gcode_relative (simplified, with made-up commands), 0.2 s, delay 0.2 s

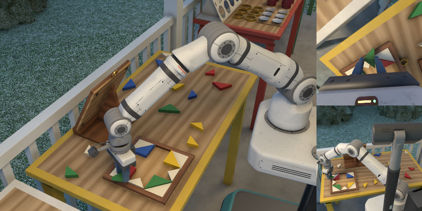R 542 430 75, 0 0 -100, 82 -57 0, 33. Base. Camera 142 1140 960, 29 -75 -60, -94 -35 -1

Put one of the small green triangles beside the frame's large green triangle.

G91 G1 X-7.6 Y-6.2 Z-0.3 A0.1 B0.0 C8.1 S29.0
